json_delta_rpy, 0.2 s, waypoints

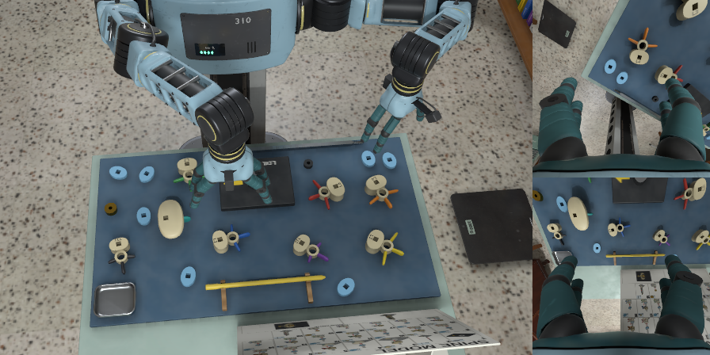R 550 -11 283, 0 0 -100, 0 100 0, 112, tips 19 -66 131, 19 66 131, -19 66 131, -19 -66 131. L 352 344 179, 0 0 -100, 57 -82 0, 112, tips 19 66 131, 19 -66 131, -19 -66 131, -19 66 131. Base. Camera 1106 1 1219, -53 5 -85, 8 100 1

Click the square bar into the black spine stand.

{"right": {"position": {"x": -12.7, "y": 8.8, "z": -11.3}, "rotation": {"roll": -0.1, "pitch": 0.1, "yaw": 1.8}, "grip": 0.95, "thumb": {"thumb_x": 0.0, "thumb_y": 8.0, "thumb_z": 0.0}, "index": {"index_x": 0.0, "index_y": -8.0, "index_z": 0.0}, "middle": {"middle_x": 0.0, "middle_y": -8.0, "middle_z": 0.0}, "ring": {"ring_x": 0.0, "ring_y": 8.0, "ring_z": 0.0}}, "base": {"forward": -0.2, "left": -0.2, "turn_left": 0.0}}
